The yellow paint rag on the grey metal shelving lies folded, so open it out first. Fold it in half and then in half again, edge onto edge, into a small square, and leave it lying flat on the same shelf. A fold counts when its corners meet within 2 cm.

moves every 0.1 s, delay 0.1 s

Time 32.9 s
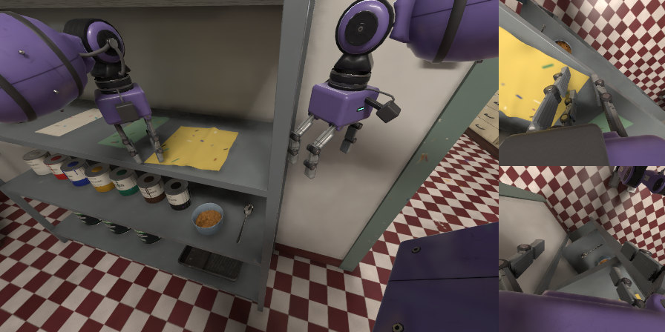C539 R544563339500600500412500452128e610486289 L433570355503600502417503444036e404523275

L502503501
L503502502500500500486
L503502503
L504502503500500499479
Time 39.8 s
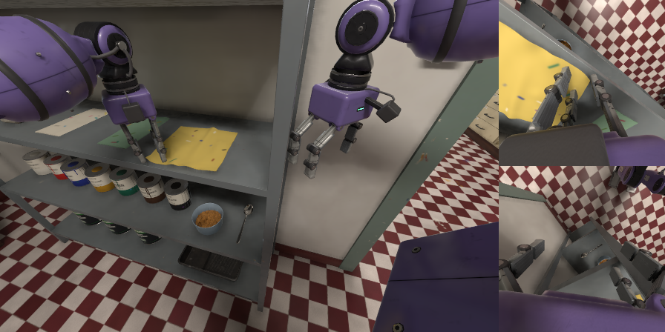C539 R544563339500600500412500452128e610486289 L435570357502600501416502446028e408522277

L503503502500500500490
L503503502500500500490
L503502502500500500490
L503502503500501500496
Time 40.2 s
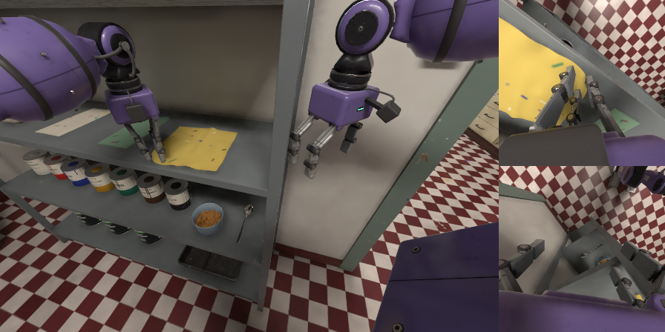C539 R544563339500600500412500452128e610486289 L436570358502600502416503446010e409522278

L504502503500501500497
L504502502
L503502502500499500495
L503503503499499501494
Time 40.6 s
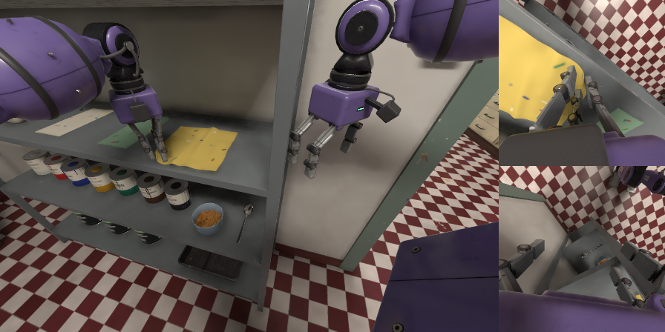C539 R544563339500600500412500452128e610486289 L437570359502600502416503446012e410522279

L504503503499500501494
hold
L502500501501501501500
L503496500505502503495
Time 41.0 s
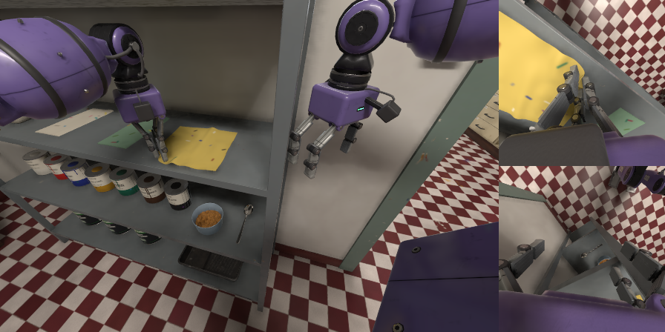C539 R544563339500600500412500452128e610486289 L438571360501600501416501446002e412522280

L505490498509505506500
L506487496510507507500
L507489496510509507500
L508492496510510507500e488491489
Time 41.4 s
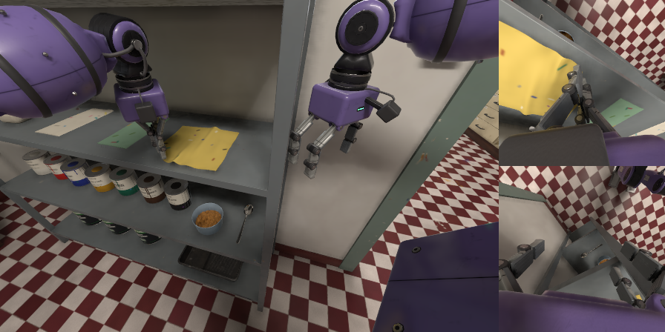C539 R544563339500600500412500452128e610486289 L441566359492598516411500455000e406519276

L508493496509511506500
L507494497508510506500
L506495497506508505500
L504497498503504503500
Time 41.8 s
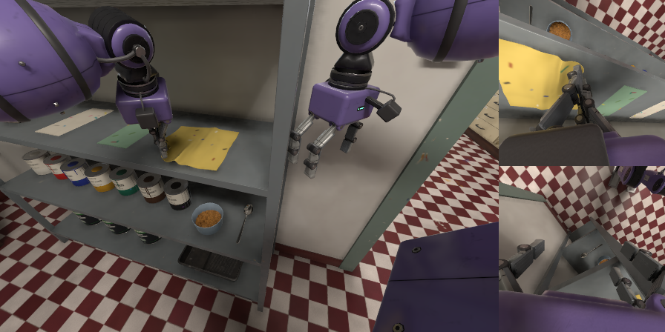C539 R544563339500600500412500452128e610485289 L444563357486594530405496469000e402516272

hold
hold
hold
hold
hold
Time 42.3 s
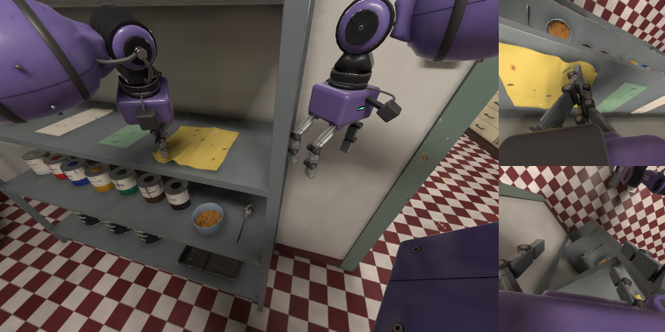C539 R544563339500600500412500452128e610485289 L445563357485594531405495469000e402516272

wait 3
L499499499503498500511
L498497499505496500525
L497495498506495500500
L497495498507494500538
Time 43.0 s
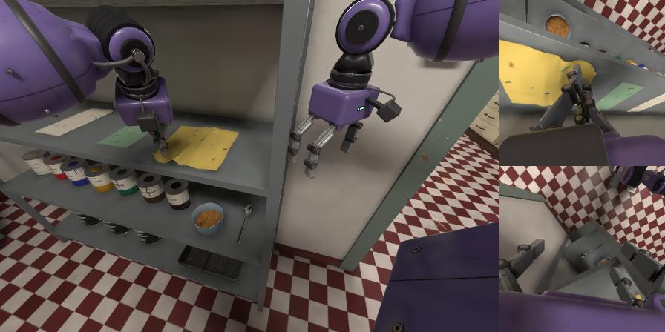C539 R544563339500600500412500452128e611485289 L444562356484592536407497464004e400516270

L496496498506494500500
L495497498505493499530
L492499497503492497500
L490501496501492496513
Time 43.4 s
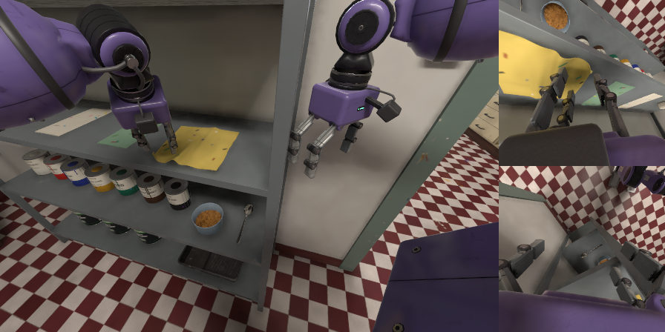C539 R544563339500600500412500452128e610485289 L441560355481589541411502454052e397516267

L490503497497493495500
L493505498493495495500
L496507500489497494500
L498508502485499494500
